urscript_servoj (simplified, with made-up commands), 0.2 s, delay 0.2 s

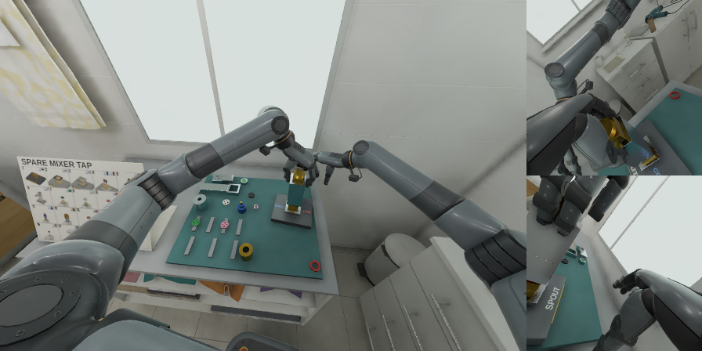R joints 61 40 -54 70 107 -44 -45, 710 -47 113, 14 30 -94, 38 86 33, 96, tips 17 -13 122, 29 106 123, 6 107 125, -18 107 121. L joints 57 39 -40 98 88 -79 -30, 570 15 188, 0 1 -100, -2 100 1, 46, tips 17 -15 124, 26 -78 125, 6 -78 124, -14 -43 56. Torso joints 637. Base. Head 15 43. Camera 132 21 598, 71 19 -68, 26 -97 0
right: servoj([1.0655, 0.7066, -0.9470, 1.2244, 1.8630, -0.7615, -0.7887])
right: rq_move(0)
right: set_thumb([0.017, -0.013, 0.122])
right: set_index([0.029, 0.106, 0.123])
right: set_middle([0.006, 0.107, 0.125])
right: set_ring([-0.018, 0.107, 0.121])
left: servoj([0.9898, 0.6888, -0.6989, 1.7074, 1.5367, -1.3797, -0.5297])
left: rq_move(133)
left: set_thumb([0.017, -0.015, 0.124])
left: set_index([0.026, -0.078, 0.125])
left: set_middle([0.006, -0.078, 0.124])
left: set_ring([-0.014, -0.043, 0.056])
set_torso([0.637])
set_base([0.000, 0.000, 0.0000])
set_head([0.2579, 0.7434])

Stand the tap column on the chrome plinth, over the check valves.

right: servoj([1.0642, 0.7102, -0.9481, 1.2314, 1.8613, -0.7589, -0.7850])
right: set_index([0.029, 0.106, 0.124])
left: servoj([0.9820, 0.6889, -0.7034, 1.7082, 1.5341, -1.3777, -0.5312])
left: rq_move(172)
left: set_thumb([0.020, -0.046, 0.116])
left: set_index([0.025, -0.061, 0.122])
left: set_middle([0.006, -0.062, 0.120])
left: set_ring([-0.013, -0.043, 0.056])
set_base([0.000, 0.000, 0.0004])
